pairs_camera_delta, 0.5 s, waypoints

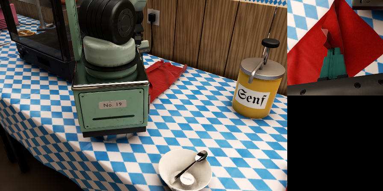R -13 -104 1039, 16 95 25, -93 23 -28, 2. Camera 573, 0 -83 -55

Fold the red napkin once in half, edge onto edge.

position x=-31 y=+9 z=-1 rotation rx=+3.4 ry=+20.3 rz=+2.0 grip=-2
